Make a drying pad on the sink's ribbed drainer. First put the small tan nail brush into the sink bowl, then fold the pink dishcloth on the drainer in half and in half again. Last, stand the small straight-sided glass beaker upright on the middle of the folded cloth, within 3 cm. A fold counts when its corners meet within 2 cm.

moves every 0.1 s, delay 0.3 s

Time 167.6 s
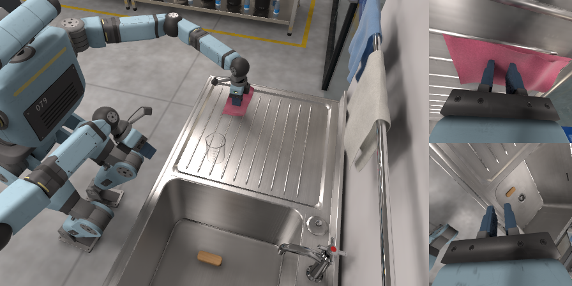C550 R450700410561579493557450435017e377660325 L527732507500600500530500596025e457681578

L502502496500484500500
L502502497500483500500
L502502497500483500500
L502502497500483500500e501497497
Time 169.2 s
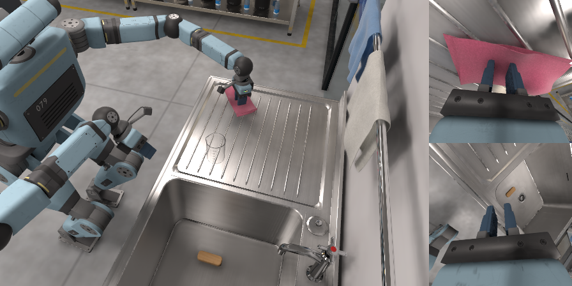C550 R450700410561579493557450435017e377660325 L531732509500600500470500595025e457681577

hold
hold
L502502506500501500500
L503502512500502500500
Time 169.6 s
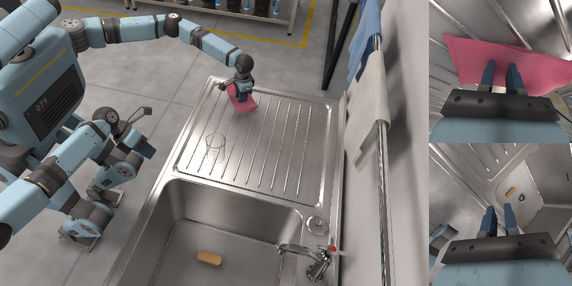C550 R450700410561579493557450435017e377660325 L532732513500600500470500595025e456681579

L503502514500502500500
L503502514500503500500
L503502513500504500500
L502502512501505500500
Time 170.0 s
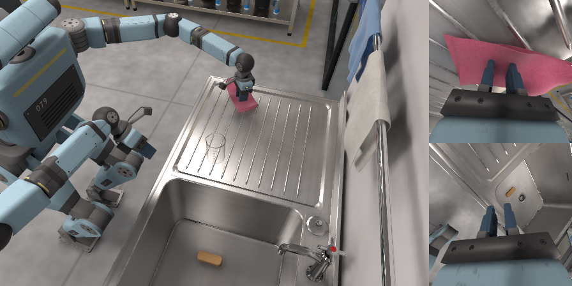C550 R450700410561579493557450435017e377660325 L533732515500600500471500596025e456682580

L500502508501510500500e498495505
L499502505500514500500
L499502503500515500500
L498502502500516500500
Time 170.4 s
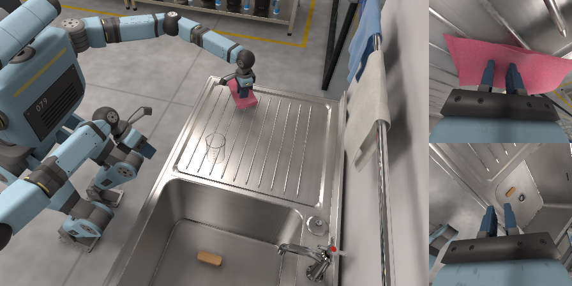C550 R450700410561579493557450435017e377660325 L534732521500600500477500597025e455682583

L498502502500516500500
L498502502500516500500
L498502502500516500500
L498502502500514500500
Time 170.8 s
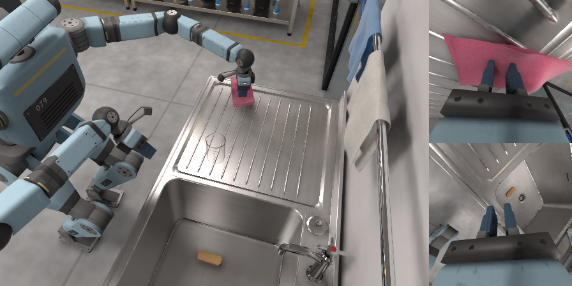C550 R450700410561579493557450435017e377660325 L533732522500600500499500600024e454681584

L499502502500508500500
L500502501500503500500
hold
hold
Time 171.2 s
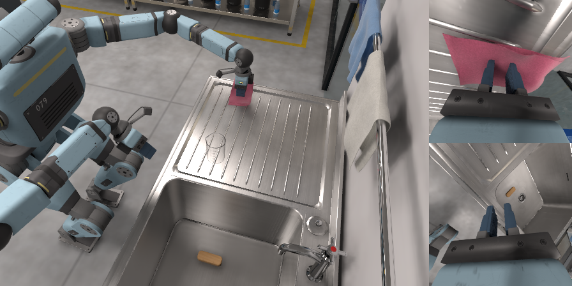C550 R450700410561579493557450435017e377660325 L532732523500600500522500598024e454681585

hold
L500493501500500500504
L500483502499500500509
L502478509493500502500
L505480517486501504506
